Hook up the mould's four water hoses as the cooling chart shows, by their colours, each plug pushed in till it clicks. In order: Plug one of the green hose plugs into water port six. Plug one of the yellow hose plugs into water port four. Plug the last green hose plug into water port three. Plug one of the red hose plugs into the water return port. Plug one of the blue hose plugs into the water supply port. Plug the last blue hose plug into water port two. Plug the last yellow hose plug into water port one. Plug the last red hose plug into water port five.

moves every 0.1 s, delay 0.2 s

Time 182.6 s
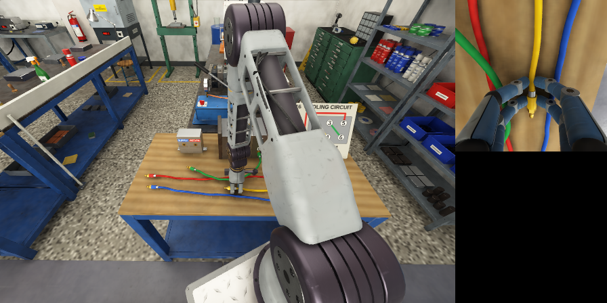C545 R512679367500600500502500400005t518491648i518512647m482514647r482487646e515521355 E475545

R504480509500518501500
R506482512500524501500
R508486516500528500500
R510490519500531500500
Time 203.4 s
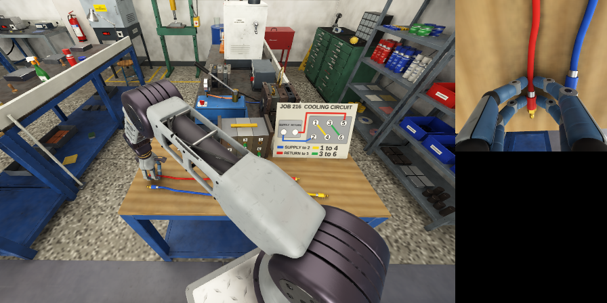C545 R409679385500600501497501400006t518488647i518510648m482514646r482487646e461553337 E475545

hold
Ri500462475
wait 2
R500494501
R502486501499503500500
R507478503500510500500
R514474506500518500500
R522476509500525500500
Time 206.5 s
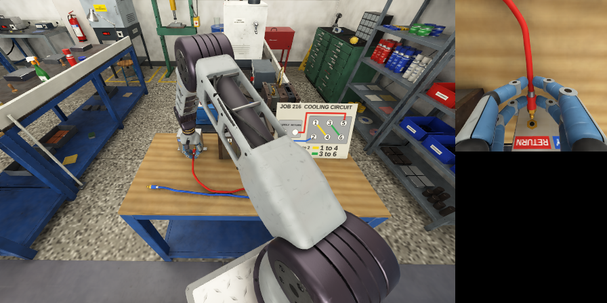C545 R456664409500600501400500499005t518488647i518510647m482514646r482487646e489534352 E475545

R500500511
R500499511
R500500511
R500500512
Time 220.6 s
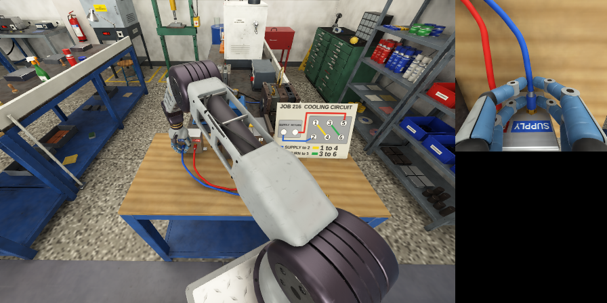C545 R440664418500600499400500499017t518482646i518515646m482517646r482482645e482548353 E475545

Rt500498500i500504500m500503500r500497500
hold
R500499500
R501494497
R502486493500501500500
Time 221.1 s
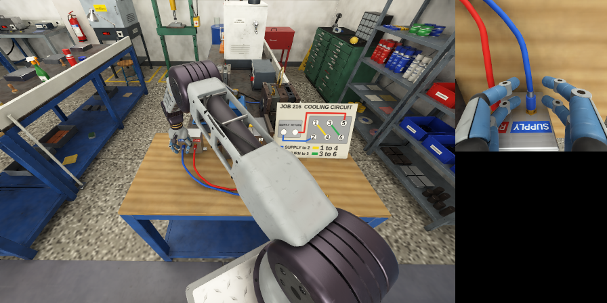C545 R440664418500600499400500499036t518474647i518526646m482526646r482474646e482548353 E475545

R507476487500503500500
R514470481500506500500
R530475474500513500500
R545485470500520500500
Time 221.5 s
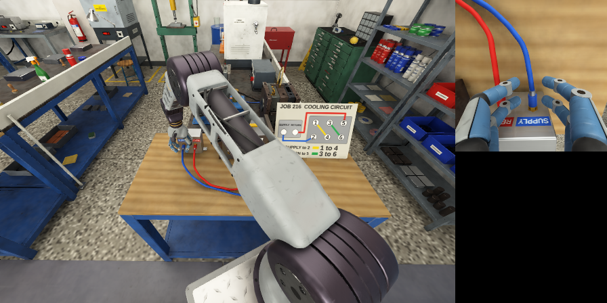C545 R442656414500600499400500502036t518474646i518526646m482526646r482474646e485535349 E475545

R553493469499524499500
R555498469499525499500
R556501469500525500500
R556500469500525500500
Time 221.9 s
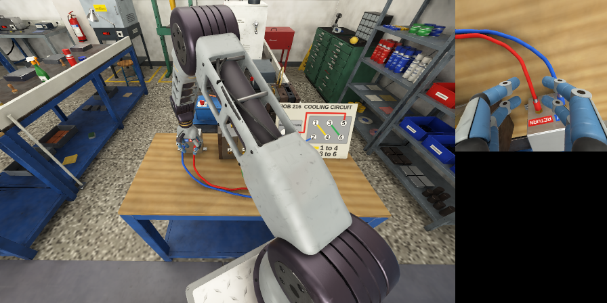C545 R462651401500600499405500532036t518474646i518526646m482526646r482474646e495517345 E475545

R556500470499525499500
R556501471499526499500
R556501470500526499500
R555501469500525499500
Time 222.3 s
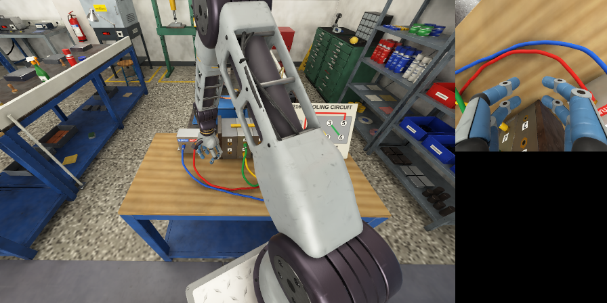C545 R486651388499600500424500565036t518474646i518526646m482526646r482474646e508507342 E475545

R555500469500525500500
R555500469499525500500
R554500469499525499500
R554500470500525499500
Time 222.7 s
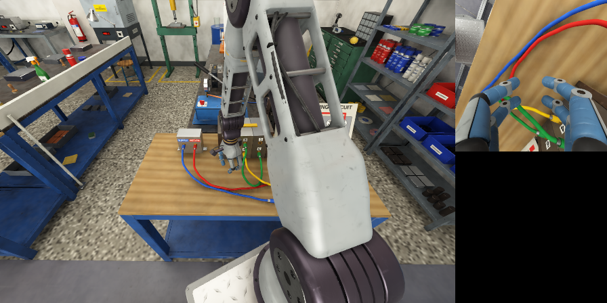C545 R510651375499600500454499589036t518474646i518526646m482526646r482474646e521500341 E475545

R555499470500526499500
R554499470500525499500
R548499474500522499500
R541500478500518500500
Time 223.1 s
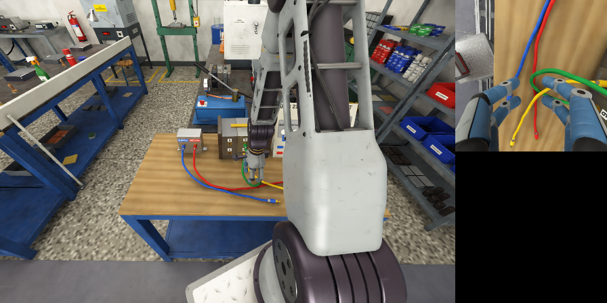C545 R534651362500600500491500600036t518474646i518526646m482526646r482474646e537496338 E475545

R529500484499512500500
R519500490499507499500
R509500495500503499500
R503500499500501500500
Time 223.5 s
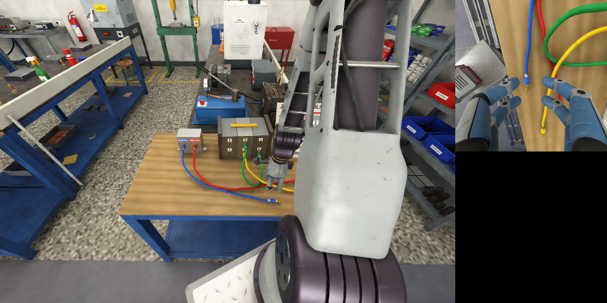C545 R550651354500600500514500599036t518474646i518526646m482526646r482474646e548495337 E475545

hold
hold
R499505499
R498511499
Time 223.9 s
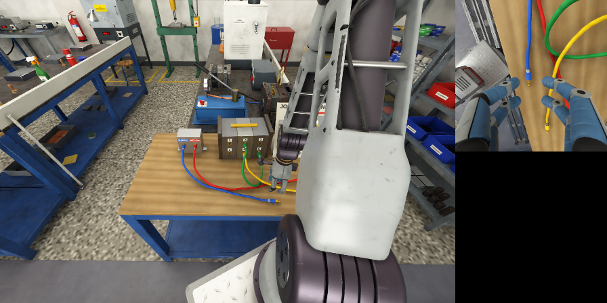C545 R551651353500600500516500599036t518474646i518526646m482526646r482474646e549495336 E475545

R497520498500499500500
R496527498t500501500i500499500m500499500r500501500
R494536498500499500500t500503500i500496500m500496500r500504500
R494542497500498500500t500506498i500492498m500492498r500508498
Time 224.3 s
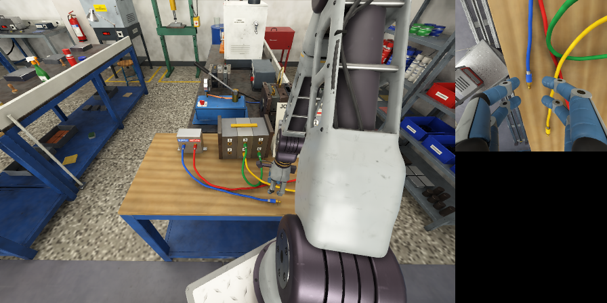C545 R550659352500600500515500599035t518475646i518526646m482526646r482474646e549502344 E475545

R495540497t500501500i500499500m500500501r500500501
R497532498i500500501m500501500r500499500
R499522499t500506499i500491498m500491498r500509498
R501514500t500500501i500500501m500499500r500501500
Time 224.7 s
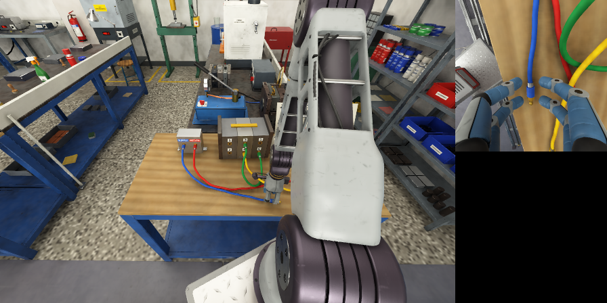C545 R548674351500600499513501599027t518478646i518521646m482522646r482478646e548518356 E475545

R501506500t500503499i500495498m500495499r500505499
R500502500t500497501i500505501m500505502r500496502
Rm500504501
Rt500502501i500499501m500499501r500501501
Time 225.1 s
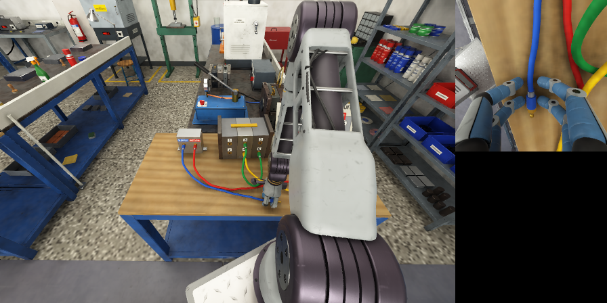C545 R548679351500600500513500599021t518480646i518518645m482518645r482482645e549522358 E475545

Rt500504500m500496500r500505500
Rt500505500
Rt500505500i500496500m500495500r500505500
Rt500505500i500496500m500495500r500505500
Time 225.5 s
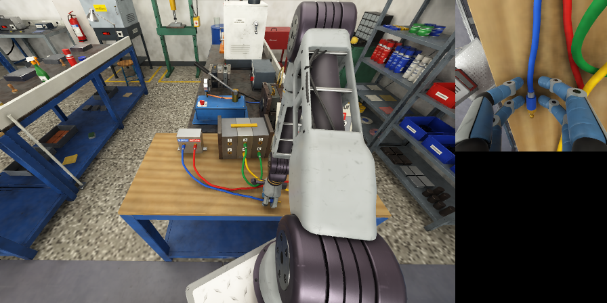C545 R548679351500600500513500599019t518483647i518518646m482518646r482483647e549522358 E475545

Rt500505500i500496500m500495500r500505500
Rt500505500i500496500m500501500r500500499
Rt500505500i500496500r500500499
Rt500505500i500496500m500500499
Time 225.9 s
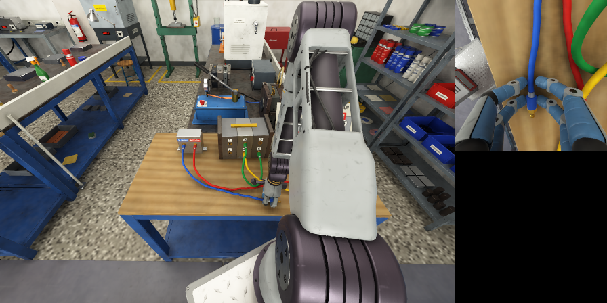C545 R548679351500600500513500599010t518488647i518514646m482516647r482485647e549522358 E475545

Rt500506499i500495500
Rt500507499i500494500
Rt500503499i500497499
Rt500513494i500483493m500485495r500515495
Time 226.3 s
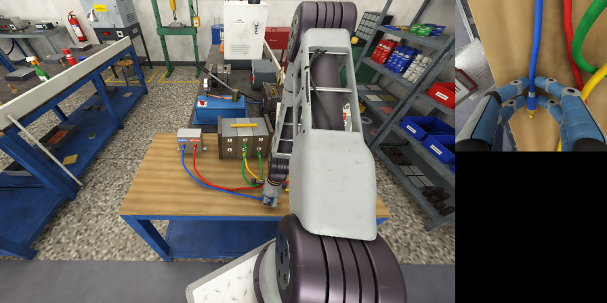C545 R548679351500600500513500599007t518490648i518513648m482517647r482485647e549522358 E475545

Rt500523487i500470483m500471486r500528486
Rt500530482i500461475m500463479r500536479
hold
Ri500462476
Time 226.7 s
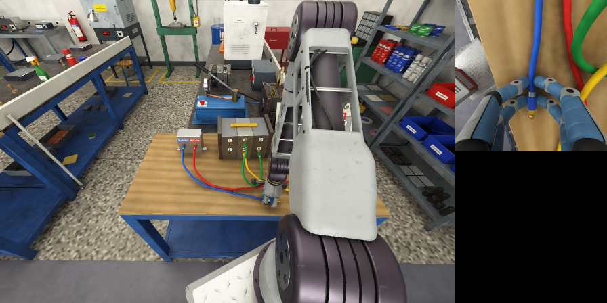C545 R548679351500600500513500599005t518491648i518512647m482515646r482487646e549522358 E475545

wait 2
R500493501500499500500
R499484501500496500500
R499470500500490500500
R498459501500483500500
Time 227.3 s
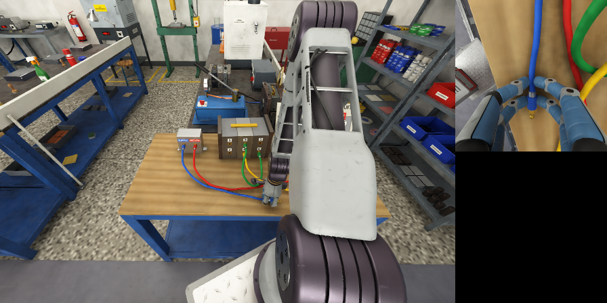C545 R548677351500600500512500599005t518491648i518512647m482515646r482488646e548518356 E475545

R494451506500476500500
R487450514500470500500
R477460525500468500500
R467474535499468500500t500529483
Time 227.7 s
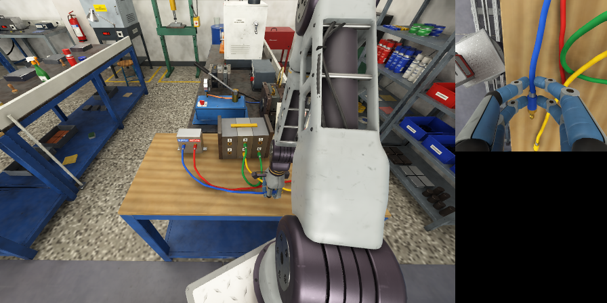C545 R546659353500600500483500599005t518491648i518512647m482515646r482488646e544500342 E475545

R460484540499468500500
R458488540500468500500
R458491542500468501500
R458493542500468501500
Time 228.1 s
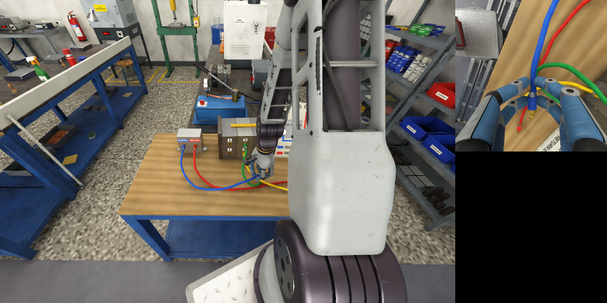C545 R531648368500600500439501579005t518491648i518512647m482515646r482488646e532496338 E475545

R458496542500468501500
R460503541500467500500
R470523534500467500500
R481541524500469501500
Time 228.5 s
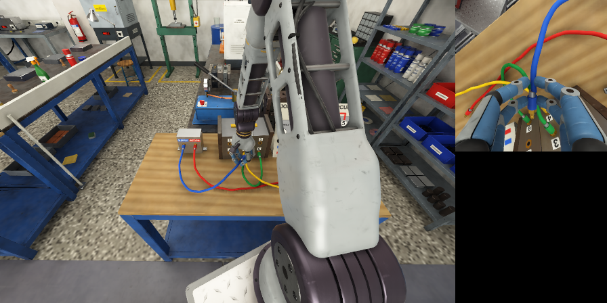C545 R513645386500600499409501541005t518491648i518512647m482515646r482488646e521502342 E475545

R491548516500474501500
R497544511500479500500
R500532510501487500500
R500518509501494501500
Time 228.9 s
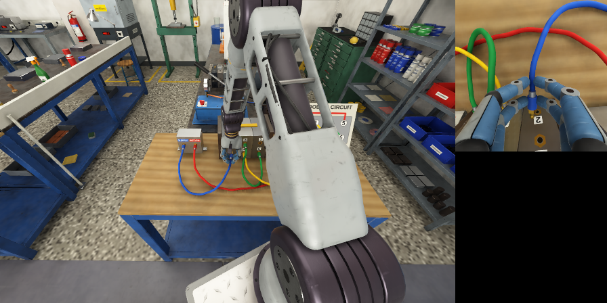C545 R505662395501600498400501500005t518491648i518512647m482515646r482488646e516518354 E475545

R500507506
hold
hold
hold
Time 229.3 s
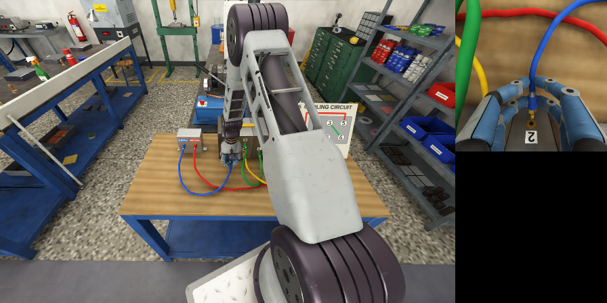C545 R505669399500600499400500491005t518491648i518512647m482515646r482488646e516523357 E475545

hold
R500500504
R501500508
R501500509
R500500509
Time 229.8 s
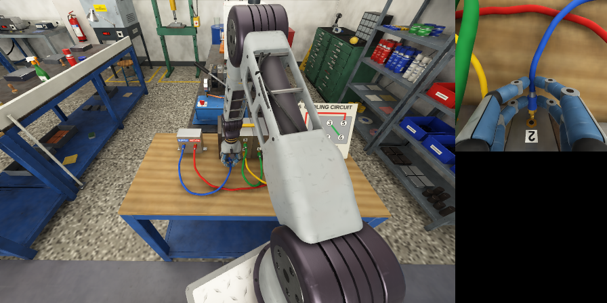C545 R505669400500600499400500491005t518491648i518512647m482515646r482488646e516523357 E475545

R500500510
R500500511
R499500512
R499500515501501500500r500533480
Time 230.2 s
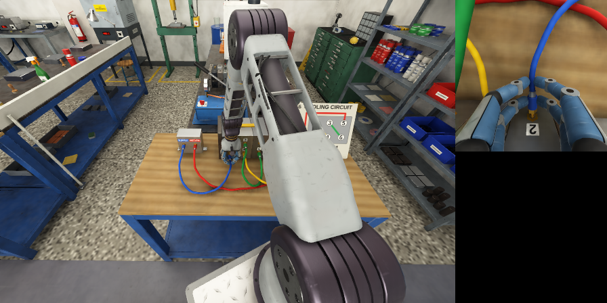C545 R505669404500600499400500491005t518491648i518512647m482515646r482488646e517525358 E475545

R499500516
R499499519
R500500515
R500500512502500500500
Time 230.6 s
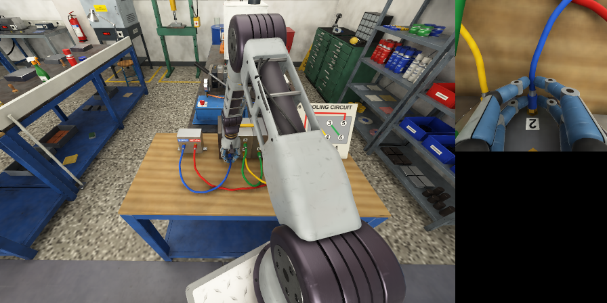C545 R505669408500600498400500491005t518491648i518512647m482515646r482488646e517527359 E475545

R499500512
hold
hold
R500500507
R500500502
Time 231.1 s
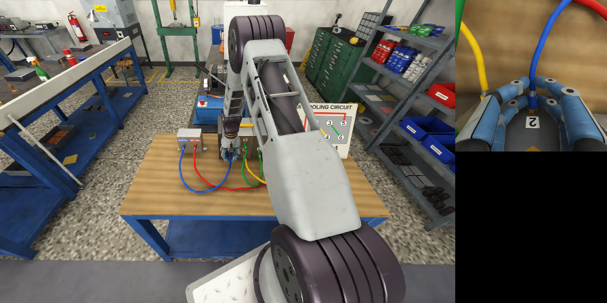C545 R505669408501600498400500491005t518491648i518512647m482515646r482488645e517527360 E475545

R500500500
R500501498
R500501498
hold
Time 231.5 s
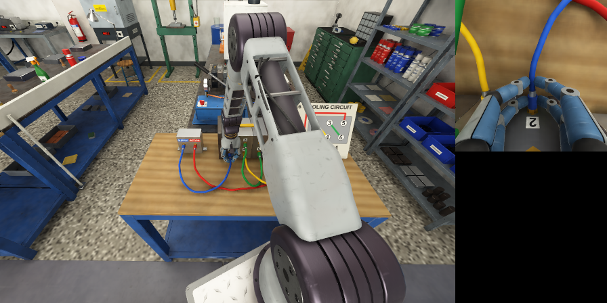C545 R505669407500600499400500491005t518491648i518512647m482515646r482488646e516526359 E475545

hold
R500500500
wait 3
Rt500526484i500464478m500466481r500531481
R500501499t500513492i500479489m500479490r500518491
Rt500494498i500501497m500499498r500497499
R500501499t500484499i500513499m500510500r500487501
Rt500484500i500515500m500511501r500486501
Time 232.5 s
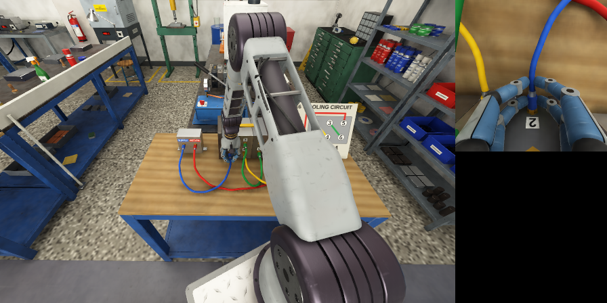C545 R505669407500600499400500491007t518489647i518512646m482516646r482487646e516526359 E475545

Ri500513501m500511501
Rt500497500i500505500m500504500r500496500
Ri500501500
Rm500499500
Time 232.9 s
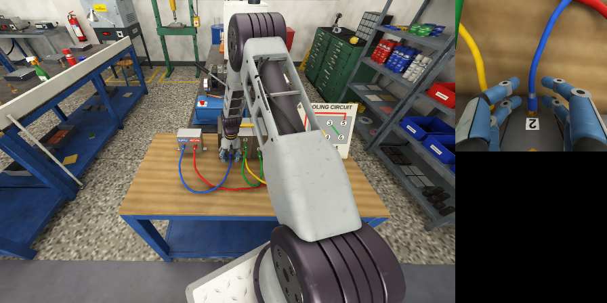C545 R505669407500600499400500491036t518474646i518526646m482526646r482474646e516526359 E475545

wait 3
R500493499
R500484498500501500500
R501470495500503500500
R501458493500507500500
R503447491500514500500
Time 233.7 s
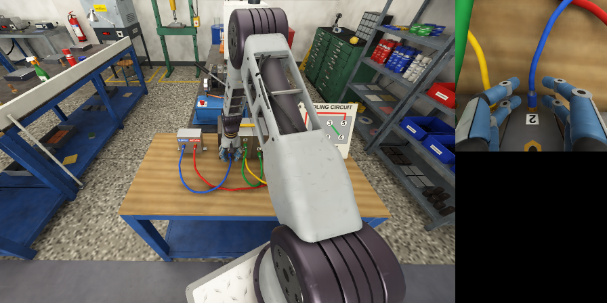C545 R505664406500600500400500493036t518474646i518526646m482526646r482474646e517520356 E475545

R508445487500521500500
R526460481499525500500
R544480476499526500500
R554500476500526500500
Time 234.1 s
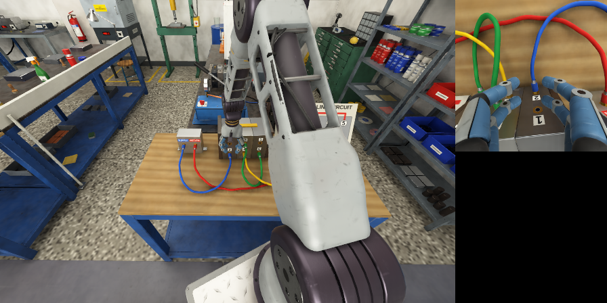C545 R508642401500600500401500517036t518474646i518526646m482526646r482474646e522503344 E475545

R556510475500526500500
R558516476499526500500
R558516476499526500500
R558516476500526499500
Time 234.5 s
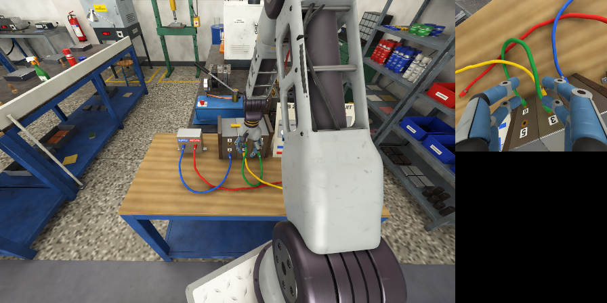C545 R531643391499600500415500553036t518474646i518526646m482526646r482474646e536500342 E475545

R557516475500526499500
R557515475500526499500
R557515475500526499500
R557515475500526499500
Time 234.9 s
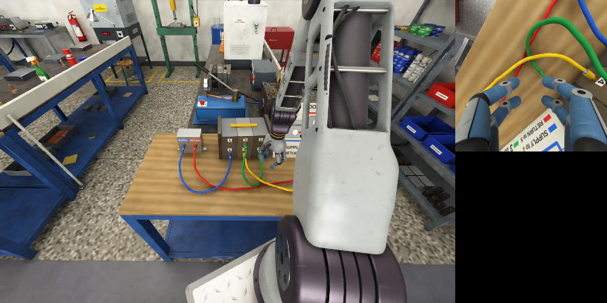C545 R556650380499600500442500582036t518474646i518526646m482526646r482474646e553501342 E475545

R558515475500527500500
R558516475500527500500
R557516475500526499500
R551514478500522499500
